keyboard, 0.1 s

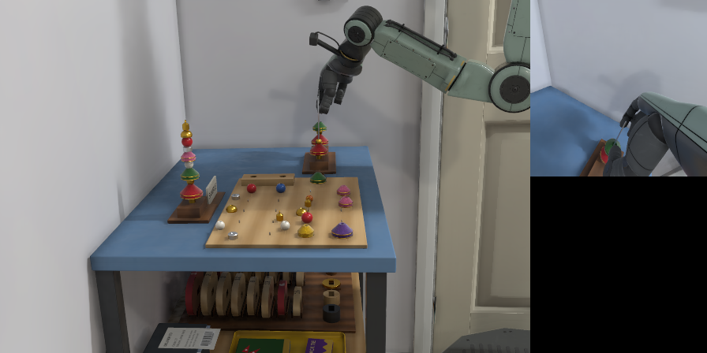R 126 274 1456, -31 95 1, 2 0 100, 25, tips 22 26 129, 22 86 131, 8 52 89, -13 49 79. Base. Camera 1155, -1 29 96, 100 4 0

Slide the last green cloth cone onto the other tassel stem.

> r19 s1 x1
